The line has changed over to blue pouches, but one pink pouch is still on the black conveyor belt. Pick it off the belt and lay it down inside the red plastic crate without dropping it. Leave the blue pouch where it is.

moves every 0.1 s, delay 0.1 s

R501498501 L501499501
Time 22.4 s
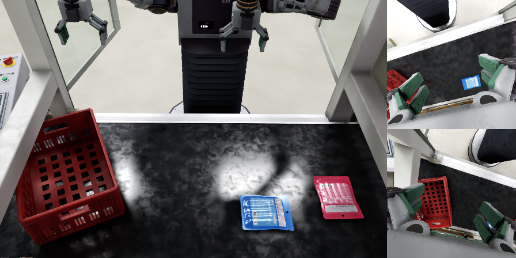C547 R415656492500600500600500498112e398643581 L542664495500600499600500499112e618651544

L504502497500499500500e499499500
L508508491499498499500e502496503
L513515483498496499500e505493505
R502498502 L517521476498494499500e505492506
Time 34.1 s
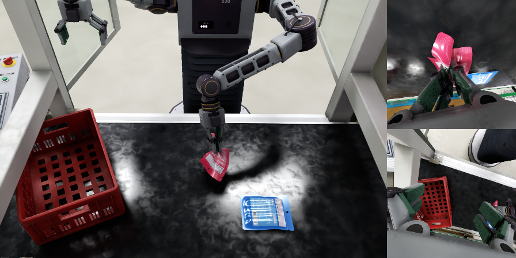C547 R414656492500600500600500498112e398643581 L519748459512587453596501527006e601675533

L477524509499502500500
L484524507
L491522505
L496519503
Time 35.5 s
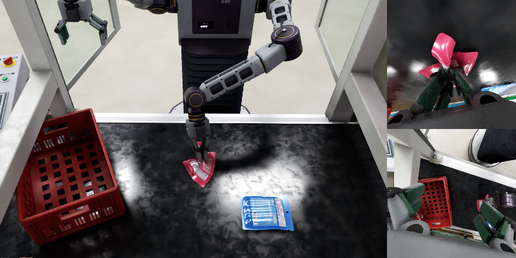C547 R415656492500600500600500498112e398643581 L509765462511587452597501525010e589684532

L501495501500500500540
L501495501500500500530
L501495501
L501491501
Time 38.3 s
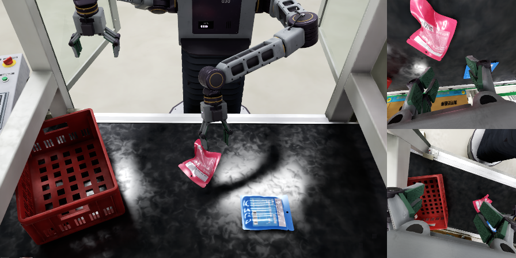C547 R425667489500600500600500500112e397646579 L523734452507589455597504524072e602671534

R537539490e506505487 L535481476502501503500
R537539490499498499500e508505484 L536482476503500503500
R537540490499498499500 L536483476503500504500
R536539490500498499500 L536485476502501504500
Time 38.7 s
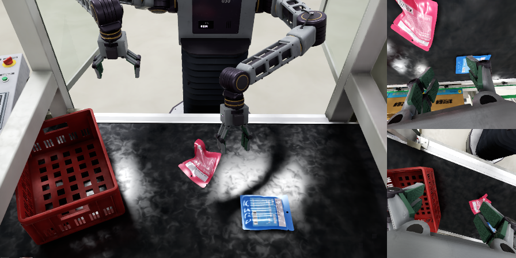C547 R440685484500600500600500503112e399648574 L537726442502591459597508523072e609671535

R537540490500498500500 L536484476502501503500
R537540490499498500500 L536486476502500503500
R537540490499498499500e517507478 L532487478502500503500
R536540490499498499500e520507476 L529488481502500502500
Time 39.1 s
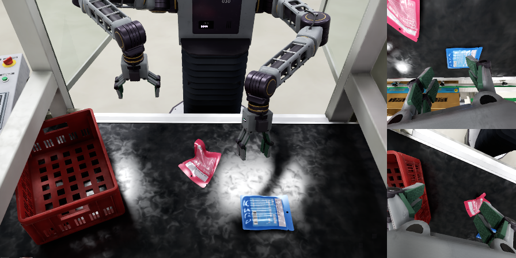C547 R456703478500600500600500506112e404652566 L553721431497593462597512523072e612672536

R535539490499498500500e521509476 L522491486501501502500
R535540490500498500500e523511475 L517493490
R536540490500498500500 L509496496500500501500
R535540490499498499500
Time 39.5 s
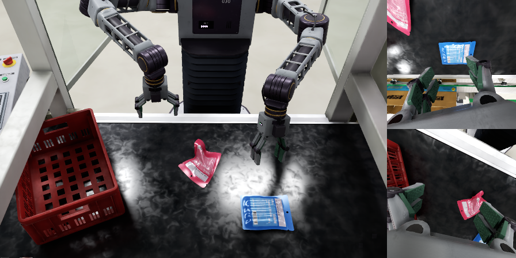C547 R471721473500600501600500509112e412655557 L561718424494593464597514522072e611673535

R535541490499498499500
R535540490499498500500
R535540490499498500500
R535541490499498500500e533520479
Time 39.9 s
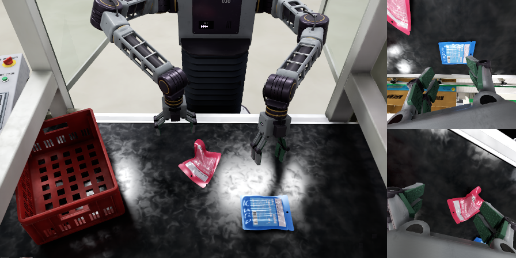C547 R486739469500600500599500512112e422662547 L561718424494593464596515522072e611673535

R534541490499498500500e535522480
R534540490499498500500e536524482
R531537491e534523486
R527532492498499499500
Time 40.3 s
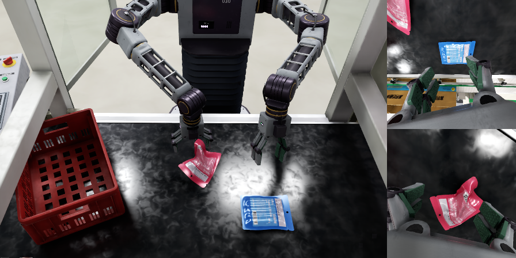C547 R501757464499600501599500515112e436670539 L561718424494593464596515522072e611673535

R520524494
R514516496499499500500
R507507498 L500498502
R502501500
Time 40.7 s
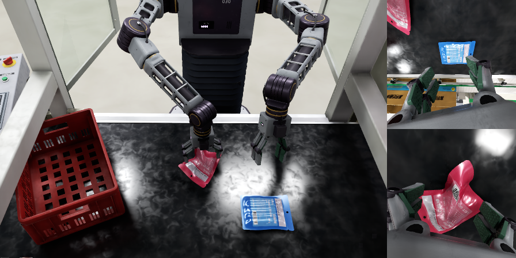C547 R509767461500600500599500516112e446678535 L561718424494593464596515522072e611673535

hold
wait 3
R499497502 L499498502
hold
L499498502
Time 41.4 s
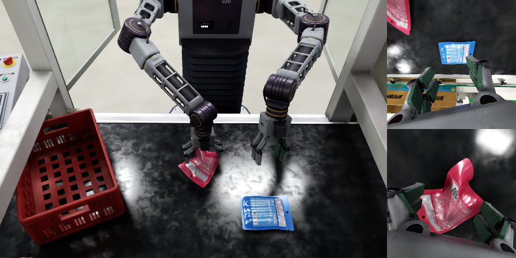C547 R509767461500600499599500516112e447678535 L561718424494593464596515522072e611673535

hold
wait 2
R499500501
R499503501
R498504501
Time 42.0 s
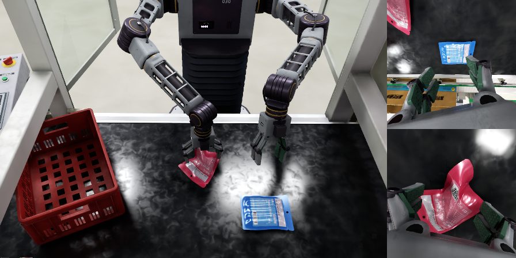C547 R509767461500600499599500516112e447678535 L561718424494593464596515522072e611673535

R498504501
R498504500
R498504501
R499504501
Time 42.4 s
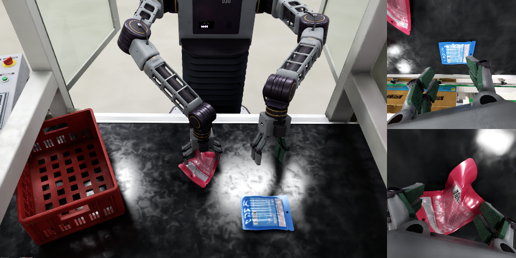C547 R508769461500600500599500516112e447679535 L561718424494593464596515522072e611673535

R499504501
R500504501
R500504501
R500504501
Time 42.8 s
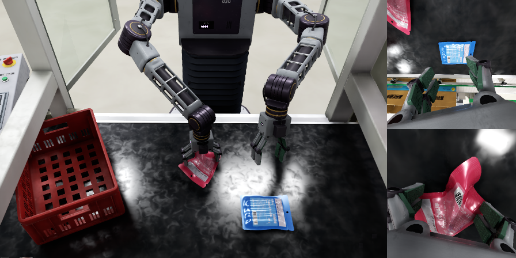C547 R508772461500600500599500516112e447681535 L561718424494593464596515522072e611673535

R500505501
R500498501
hold
R499499501
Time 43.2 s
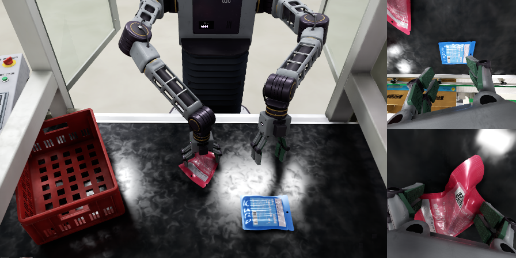C547 R508773461500600499599500516112e447681535 L561718425494593464596515522072e611673535

hold
hold
hold
hold
hold
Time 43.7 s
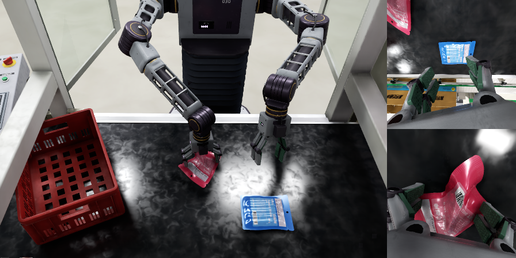C547 R508773461500600499599500516112e447681535 L561718424494593464596515522072e611673535

R500494502500500500490
R500491502500500500490
R500490501500500500490
R499493501500500500490
R499495501500500500460
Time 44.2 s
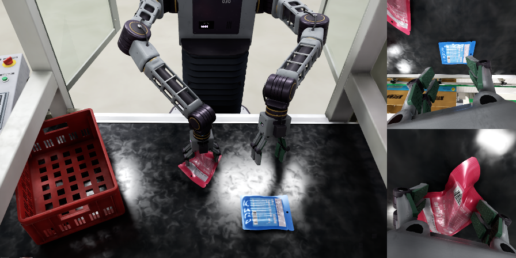C547 R508770461500600500599500516101e447680535 L561718424494593464596515522072e611673535

R499496501500500500460
R499497501500500500490
R499500501500500500490
R499501501500500500490
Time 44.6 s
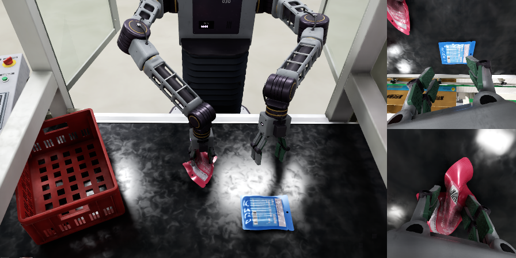C547 R508769461500600499599500516061e446679535 L561718424494593464596515522072e611673535

R500499501500500500490
R499501502500500500490
R499500502500500500490
R499495502500500500490
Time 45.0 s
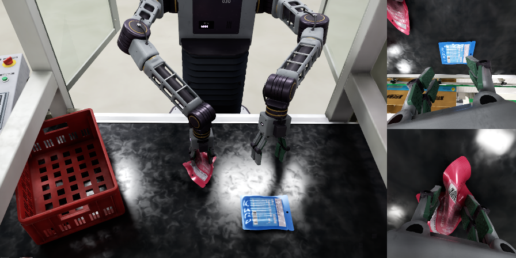C547 R508769461500600499599500516055e446679535 L561718424494593464596515522072e610673535

R499490502500500500490
R499480501500500500490
R499470501500500500490
R497461500500500500490
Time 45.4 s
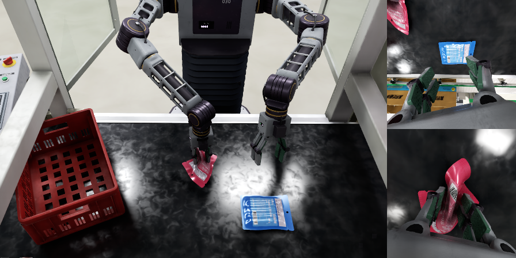C547 R508765461500600499599500516036e445677536 L561718424494593464596515522072e611673535

R495457500500500500490
R492455499500500500490
R491457499500500500490e498483504
R490464499500500500491
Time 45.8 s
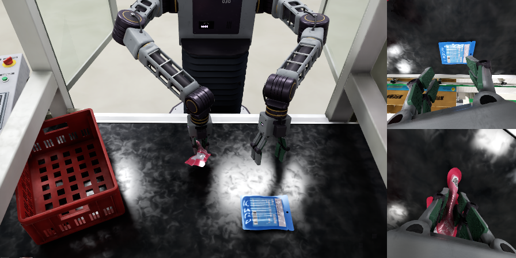C547 R506748461500600499599500516018e442670538 L561718424494593464596515522072e611673535

R491472500500500500492
R494484500500500500495
hold
hold
